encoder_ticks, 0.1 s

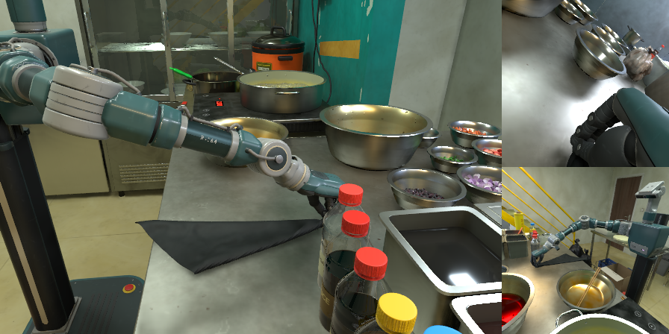R joints 92 53 -118 68 85 -16 20, 720 -349 822, 24 3 -97, 96 12 24, 0, tips 17 42 124, 24 47 125, 6 48 126, -10 43 56, -22 42 51. Torso joints 613. Camera 474 -988 1253, 10 90 -43, 99 -12 0
3097,2647,709,2825,3011,1862,2274,0,17,42,124,24,47,125,6,48,126,-10,43,56,-22,42,51,613

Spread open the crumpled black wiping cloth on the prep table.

3042,2565,763,2683,3115,1875,2167,0,21,81,101,17,31,115,3,29,112,-10,43,56,-21,42,51,615
